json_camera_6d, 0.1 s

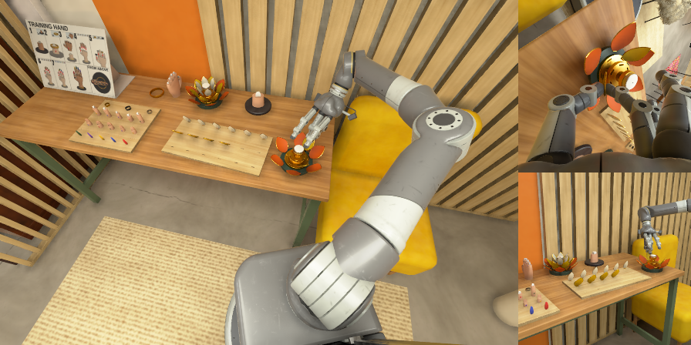R 205 -137 907, -39 79 48, -59 18 -78, 0, tips 0 -12 175, 30 94 176, 0 8 178, -30 95 176. Base. Head -10 56. Camera 772, 0 -56 -83
{"arm": {"position": [0.205, -0.137, 0.907], "rotation": [0.703, 0.589, -0.398, -0.594, 0.179, -0.784], "gripper": 0.000, "thumb": [0.000, -0.012, 0.175], "index": [0.030, 0.094, 0.176], "middle": [0.000, 0.008, 0.178], "ring": [-0.030, 0.095, 0.176]}, "base": [0.000, 0.000, 0.000], "head": [-0.175, 0.976]}

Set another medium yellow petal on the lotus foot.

{"arm": {"position": [0.206, -0.136, 0.910], "rotation": [0.709, 0.587, -0.390, -0.589, 0.190, -0.785], "gripper": 0.000, "thumb": [0.000, -0.004, 0.172], "index": [0.030, 0.094, 0.176], "middle": [0.000, -0.007, 0.171], "ring": [-0.030, 0.095, 0.176]}, "base": [0.000, 0.000, 0.000], "head": [-0.177, 0.976]}
